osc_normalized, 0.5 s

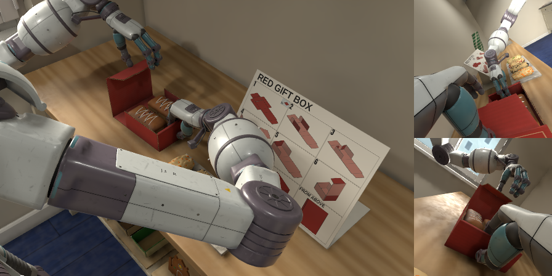R 589 -50 42, 8 43 -90, 17 88 43, 8, tips 21 38 153, 30 65 154, 6 68 154. L 631 131 194, 5 -32 -95, -12 94 -33, 86, tips 19 -2 153, 30 -108 155, 6 -109 154. Base. Camera -119 -759 938, 56 46 -68, 64 -77 0

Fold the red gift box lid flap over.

[-0.004, -0.031, 0.083, 0.039, -0.014, -0.014, 0.84, -0.017, -0.080, 0.020, 0.003, 0.040, 0.009, 0.002, 0.018, 0.007, -0.002, 0.008, 0.038, 0.000, 0.000, 0.000, -0.46, 0.018, -0.039, 0.006, 0.000, 0.000, 0.000, 0.000, 0.000, 0.000, 0.000, 0.000, 0.000]
